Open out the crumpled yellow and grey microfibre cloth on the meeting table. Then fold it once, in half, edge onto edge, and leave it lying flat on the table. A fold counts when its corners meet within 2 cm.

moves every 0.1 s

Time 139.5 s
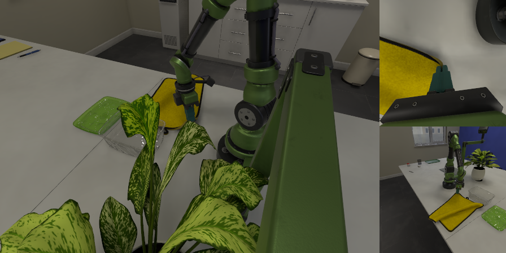C546 R502629381514599490535486408003e531509359

R505515478498508496500
R504514480499508496500
R502512483499507497500
R502507490499504498500
hold
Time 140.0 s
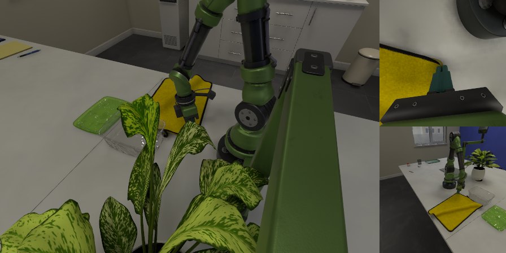C546 R503635373518598487524483405003e526511362

R500500500
hold
R499500499
R498498494500502499500
R497495489500505497500
R497496486500506496500
R497499485500506496500
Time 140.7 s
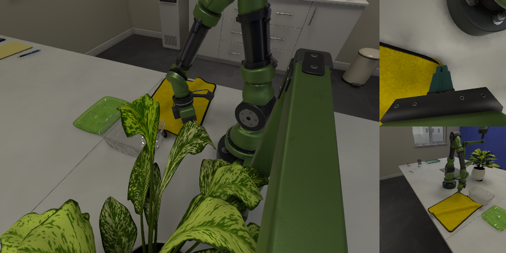C546 R502634369520597486518482403003e526511360

R497503486500505497500
R497504489500504498500
R499503493500503499500
hold
hold
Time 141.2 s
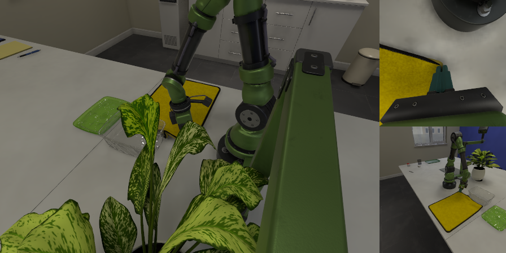C546 R501635364523596485511482402003e523511360

hold
hold
R500500500500500500526
hold
hold
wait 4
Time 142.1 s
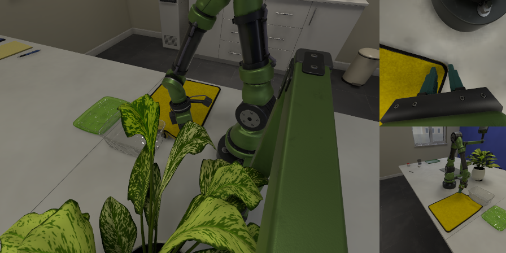C546 R501635364523596485511482402029e524511360

hold
R499494500
R499482500
R500469505500500500509
R501459512
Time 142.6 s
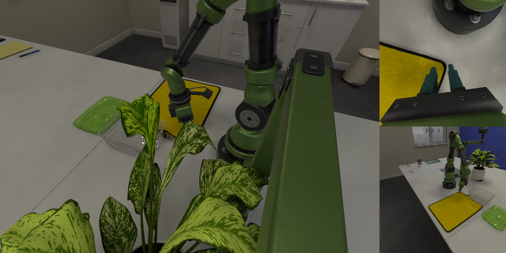C546 R501625365522596485512482402029e530509356

R501459526
R502465541
R503473553
R502478558
R501483560501503500503
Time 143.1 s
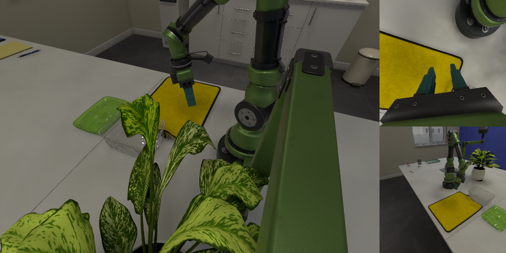C546 R502609390522596484511482402041e536508355

R499488560503509503500
R497493561504515505503
R495496562505517506500
R494499563505518507503
R494500562505518507500
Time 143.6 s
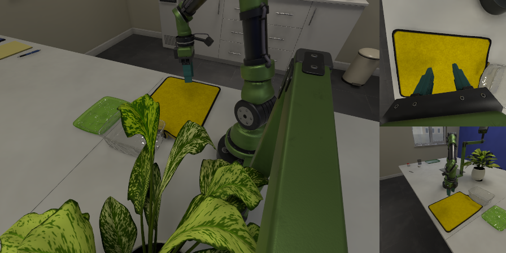C546 R500606422508599487485488402047e529512369

R495501559505517506500
R495501553505515506500
R496500543504512505503
R496500532503509504500
R497501519502506502500
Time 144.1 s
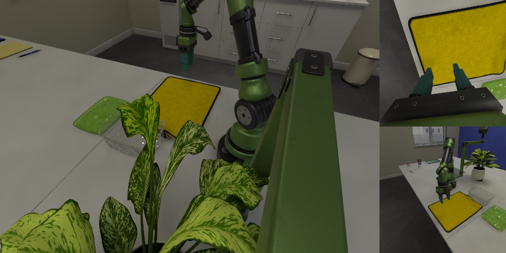C546 R497606445498600492464491407050e525519382

R499501508
hold
hold
R500500500
R501505503
R504513508
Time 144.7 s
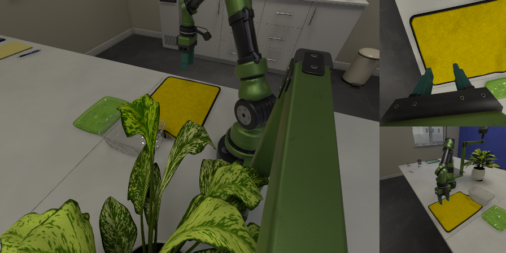C546 R498608447497600493463492407050e525520384

R507523514501500500500
R509531519
R510538523501500500500
R511541524502500500500
R510539522
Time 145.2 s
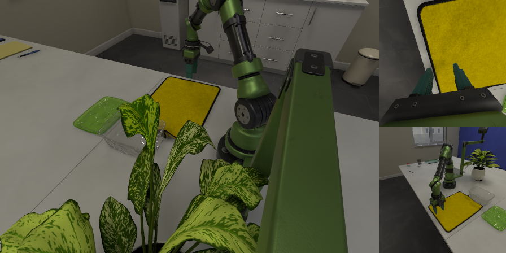C546 R503626458498600494463494407050e523529395

R508534517
R505528510
R502522504501500500500
R500515501
hold
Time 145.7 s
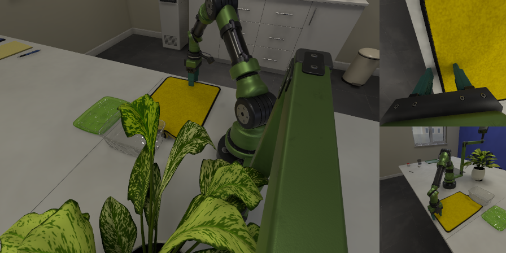C546 R505638462498600495463495407050e522536403

hold
hold
R500500500500500500460
R500500500500500500460
R500500500500500500460
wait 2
R500500500500500500463
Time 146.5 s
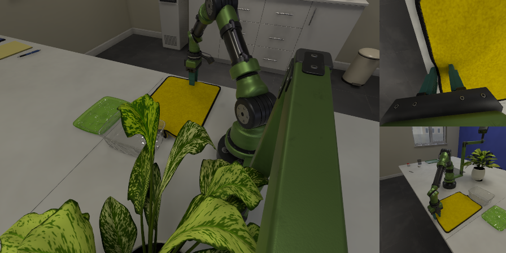C546 R505638462498600495463495407023e522536403

hold
hold
hold
hold
R504496510503500499500
R507491518506500497500
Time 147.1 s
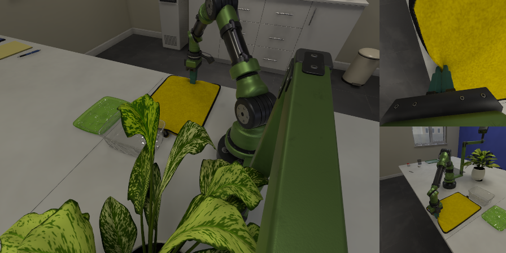C546 R505638463498600497463496407005e522536403

R506484513
R501479501502500499500
R495477490502500499500
R491477480504500499500
R489477472507500497500
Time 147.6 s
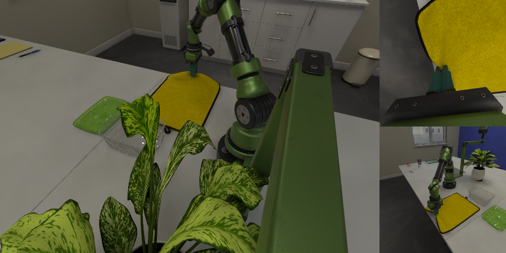C546 R505627462501600503463503407005e522529396

R486477466510500495500
R484482460512500495500
R483487457512500495500
R482494456511501495500
R481500455511501495500
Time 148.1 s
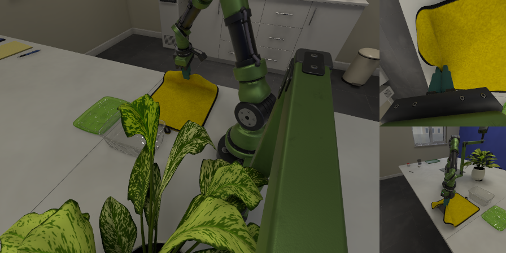C546 R496619441509597523464525410005e519516372

R481505454507500497500
R481508453
R481510453498500501500
R481512452496501501500
R480513451494501502500
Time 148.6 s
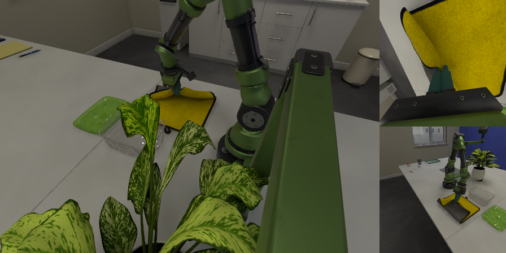C546 R486623416511596527464529411005e518513360

R480513451492500503500
R482512455492500503500
R484512461492500503500
R488514471492500503500
R492516480492500503500
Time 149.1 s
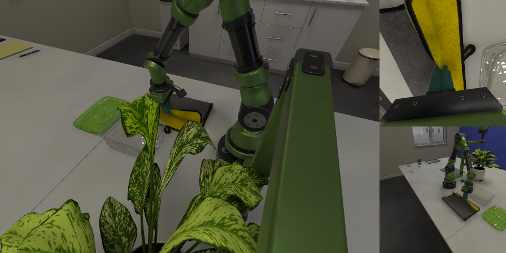C546 R477630394506599514463515408005e515514358

R495517487493500503500
R497516492494500503500
R498510496496500502500
hold
hold
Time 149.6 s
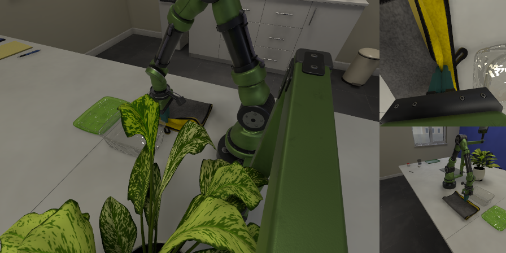C546 R476636390502600506463506408005e512516362

R500500500
hold
hold
hold
R500500500499500500523
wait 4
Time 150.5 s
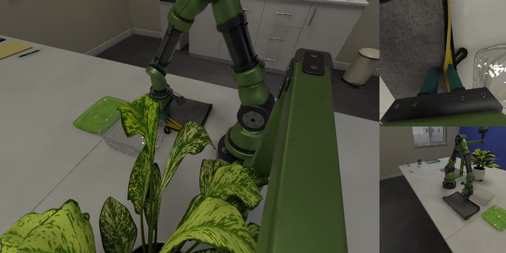C546 R475636390502600505462506407028e512516362

hold
R500498499
R499489496
R498477493500500500507
R498463494
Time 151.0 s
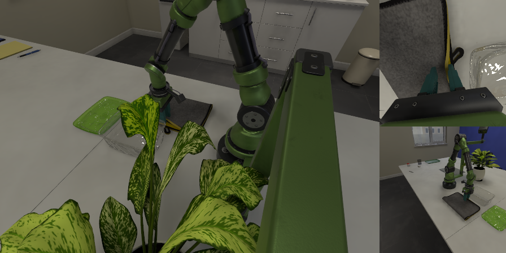C546 R475632388502600505462505407028e516514360

R501454498500500500526
R511451506499500501500
R523452514498500501524
R531456521498500501500
R534460523498500500520
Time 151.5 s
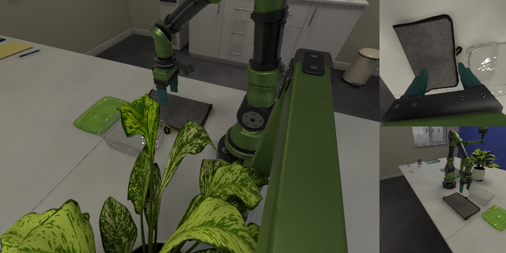C546 R483607393500600503463503407073e536508352

R533465521498500500500
R529470518498500500507
R522477514498500500500
R515484510
R508492505499500500500
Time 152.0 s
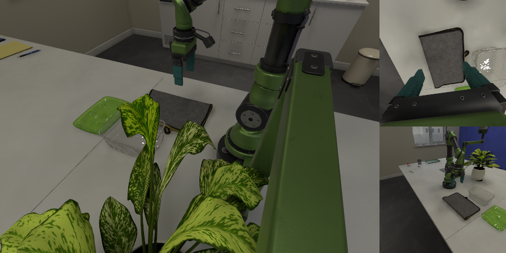C546 R496592401499600500463500407094e546507348

hold
R500500501
hold
hold
hold
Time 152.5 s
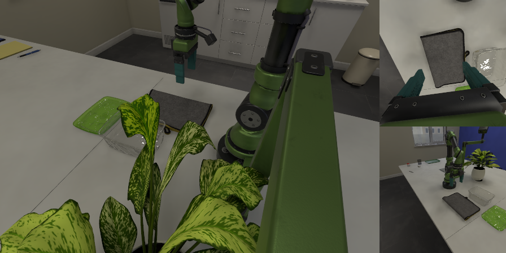C546 R497592402499600499463499407094e546507348

hold
hold
hold
hold
hold
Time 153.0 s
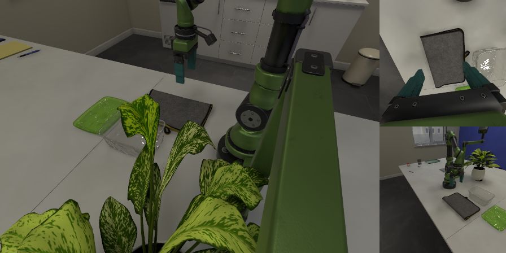C546 R497592402499600499463499407094e546507348

done
